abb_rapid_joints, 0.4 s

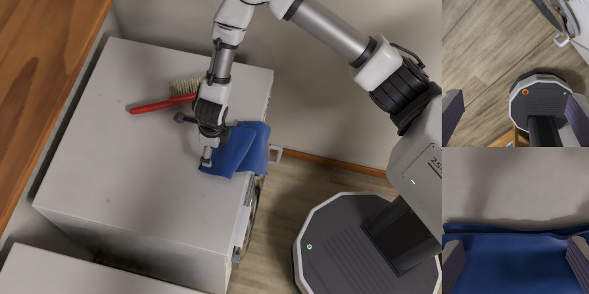R joints 136 53 116 -81 -36 87, 418 -460 18, -1 0 -100, -76 -65 1, 96. L joints 127 0 66 0 -61 0, 681 247 208, 0 0 -100, 0 -100 0, 96. Torso joints 685. Camera 667 10 1139, -22 -37 -90, -86 51 0
T_ROB_R: MoveAbsJ [136.3,52.6,116.5,-81.5,-35.8,87.0], vmax, fine, tool0;
T_ROB_R: g_MoveTo 95.8;
T_ROB_L: MoveAbsJ [127.5,0.0,66.0,0.0,-61.3,0.0], vmax, fine, tool0;
T_ROB_L: g_MoveTo 96.0;
Set_torso [685.2];

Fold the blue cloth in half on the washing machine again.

T_ROB_R: MoveAbsJ [133.4,51.9,115.6,-82.7,-33.0,88.2], vmax, fine, tool0;
T_ROB_L: MoveAbsJ [127.5,0.0,65.9,0.0,-61.4,0.0], vmax, fine, tool0;
